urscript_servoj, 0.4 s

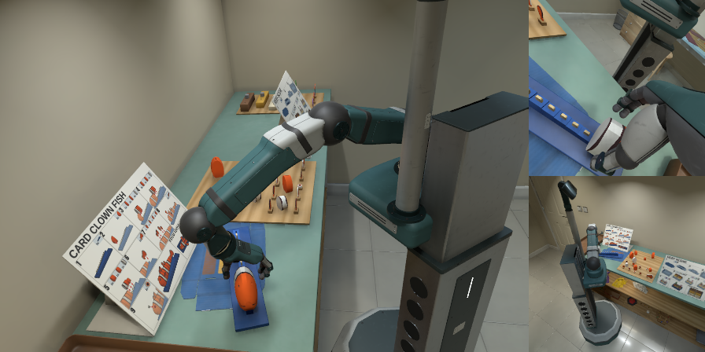R joints -91 62 56 92 -157, 80 557 935, 23 10 -97, -30 -94 -17, 72, tips 15 3 124, 23 90 125, 6 91 126. Torso joints 673. Base. Camera -582 778 1637, 78 -36 -52, -47 -88 -9
servoj([-1.5827, 1.0764, 0.9765, 1.5972, -2.7413])
rq_move(64)
set_thumb([0.015, 0.003, 0.124])
set_index([0.023, 0.090, 0.125])
set_middle([0.006, 0.091, 0.126])
set_torso([0.673])
set_base([0.000, 0.000, 0.0000])

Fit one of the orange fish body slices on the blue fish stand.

servoj([-1.5162, 0.9235, 1.1549, 1.4592, -2.4059])
rq_move(63)
set_base([0.000, 0.000, -0.0002])
